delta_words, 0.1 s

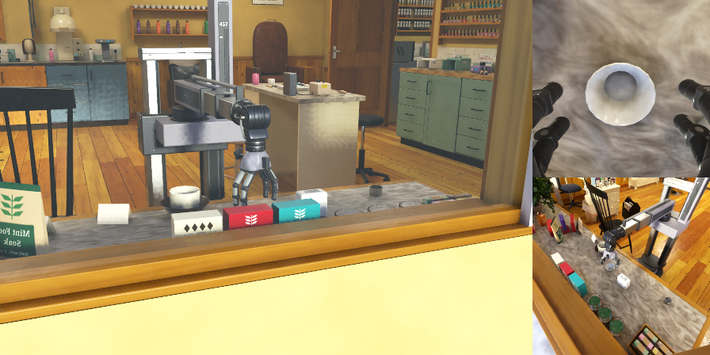R -30 469 1490, 0 100 0, 71 0 71, 104, tips 19 -60 147, 18 60 147, -18 60 147, -18 -60 147. Camera 537, 0 26 97, 100 0 0

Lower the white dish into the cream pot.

R down 28 open 1t500500500i500501500m500500500r500499500
